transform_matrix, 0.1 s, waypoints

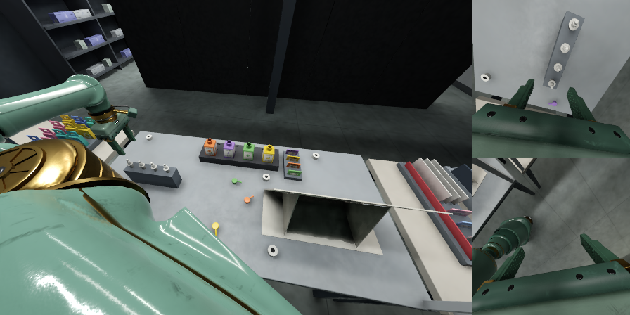R 200 -583 439, 0 0 -100, 0 -100 0, 110. L 175 645 216, 0 0 -100, -82 -58 1, 66. Base. Head 39 49. Camera 106 50 635, 51 42 -75, 63 -77 0
right matrix: 1.000 0.000 -0.003 0.200 0.000 -1.000 -0.001 -0.583 -0.003 0.001 -1.000 0.439; gripper: 0.110
left matrix: 0.577 -0.817 -0.003 0.175 -0.817 -0.577 -0.004 0.645 0.001 0.005 -1.000 0.216; gripper: 0.066
base: 0.000 0.000 0.000
head: 0.686 0.851

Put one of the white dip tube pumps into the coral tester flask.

right matrix: 1.000 0.000 0.000 0.199 0.000 -1.000 -0.002 -0.583 0.000 0.002 -1.000 0.439
left matrix: 0.580 -0.814 -0.005 0.145 -0.814 -0.580 -0.004 0.666 0.000 0.007 -1.000 0.193
head: 0.668 0.846
